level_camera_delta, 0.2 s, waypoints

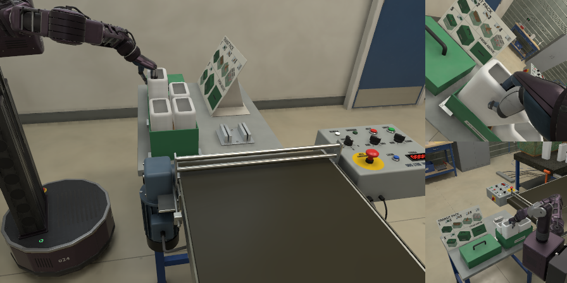R -232 487 1174, 0 100 0, 95 0 30, 0, tips 13 31 103, 18 42 105, 3 41 105, -10 40 102, -22 39 92. Base. Camera 621, 2 54 84, 100 -3 0

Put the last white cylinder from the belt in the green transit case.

R500551501501499498500t502529484i498481490m500495497r500499499l501499500 B500501500
